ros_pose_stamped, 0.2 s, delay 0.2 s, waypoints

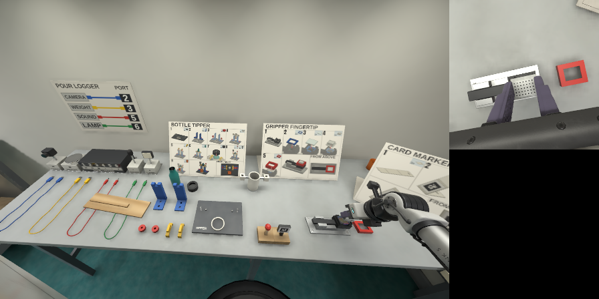R 723 -316 97, 37 11 -92, 29 -96 1, 31. Base. Head 20 39. Camera 251 29 689, 73 27 -63, 34 -94 0
pose: {position: {x: 0.7233, y: -0.3162, z: 0.0971}, orientation: {x: -0.969, y: -0.143, z: -0.197, w: 0.026}}
gripper: {position: 0.0310}
base: {forward: 0.0000, left: 0.0000, turn_left: 0.000}
head: {pan: 0.350, tilt: 0.679}

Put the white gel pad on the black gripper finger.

pose: {position: {x: 0.7228, y: -0.3147, z: 0.0918}, orientation: {x: -0.969, y: -0.143, z: -0.198, w: 0.026}}
gripper: {position: 0.0240}
base: {forward: 0.0000, left: -0.0001, turn_left: 0.000}
head: {pan: 0.347, tilt: 0.679}
